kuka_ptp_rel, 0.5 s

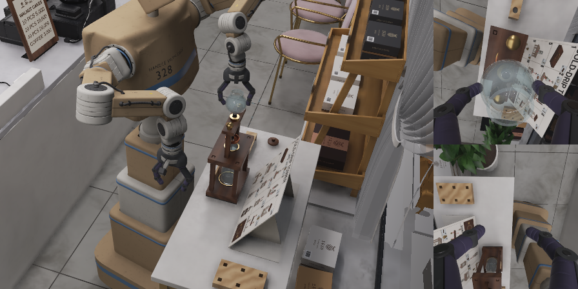R joints 124 54 -124 123 -75 13 -35, 322 -352 382, 0 0 -100, -98 -18 0, 59, tips 0 -39 146, 0 37 147. L joints 123 4 -106 112 -66 24 45, 312 76 431, 4 2 -100, 89 45 4, 71, tips 0 47 146, 0 -41 146. Torso joints 647. Base. Camera 915 -1233 1483, -34 67 -66, 87 49 5

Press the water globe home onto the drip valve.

R: GRIP(59.6)
L: PTP_REL {A1 -1.26, A2 -0.22, A3 -0.71, A4 0.23, A5 0.38, A6 -1.57, A7 0.20}
L: GRIP(56.4)
